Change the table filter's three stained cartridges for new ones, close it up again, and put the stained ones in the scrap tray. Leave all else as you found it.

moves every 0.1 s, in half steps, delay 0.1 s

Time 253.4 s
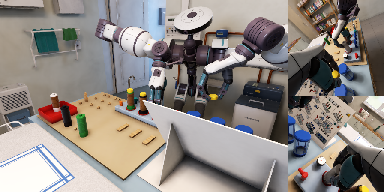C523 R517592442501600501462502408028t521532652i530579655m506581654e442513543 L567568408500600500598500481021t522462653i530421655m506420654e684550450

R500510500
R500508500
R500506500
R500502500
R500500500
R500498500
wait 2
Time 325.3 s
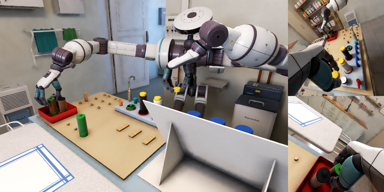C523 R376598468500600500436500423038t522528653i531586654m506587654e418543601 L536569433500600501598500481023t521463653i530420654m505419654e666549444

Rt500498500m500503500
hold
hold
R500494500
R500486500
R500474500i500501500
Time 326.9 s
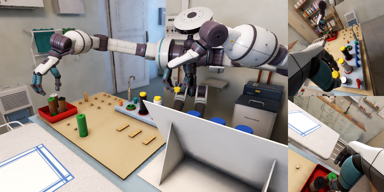C523 R379580465500600500436500423052t522522653i530594654m506594654e420536598 L536569433500600501598500481023t521463653i530420654m505419654e666549444

R555502452e505490463
R556500450
R557502452500498500500
R555502452
R553504453
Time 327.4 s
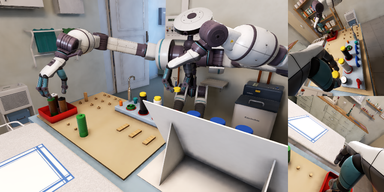C523 R394580452500600500437500423052t522522653i530594654m506594654e421533588 L536569433500600501598500481023t521463653i530420654m505419654e666549444

R553504451
R559502449e511492455
R562500450498498499500
R561500452
R560500451500498500500
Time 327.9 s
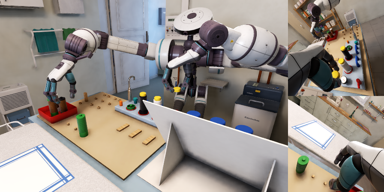C523 R409581439500600500437500422052t522522653i530594654m506594654e424529575 L536569433500600501598500481023t521463653i530420654m505419654e666549444

R557502452
R555504452
R555504452e517496451
R548504459500498500500
R534508471
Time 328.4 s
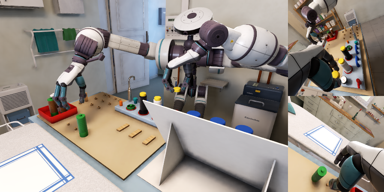C523 R425581426500600500438500422052t522522653i530594654m506594654e429526562 L537569433500600501598500481023t521463653i530420654m505419654e666549444

R520514483 Lt501490497i499507498m501505498
R513518490
R506524496
R501528498
R499530502
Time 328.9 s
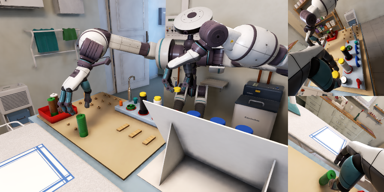C523 R431585421500600500439500421052t522522653i530594654m506594654e431526556 L536569433500600501598500481023t521463653i529420654m506419654e666549444

R499530502
R499530502
R499530502
R499532502
R500532500
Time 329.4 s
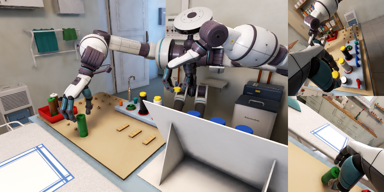C523 R431594421500600500439500421052t522522653i530594654m506594654e430529556 L536569433500600501598500481023t521463653i529420654m506419654e666549444

R501526498
R501516498
R502506501
hold
hold
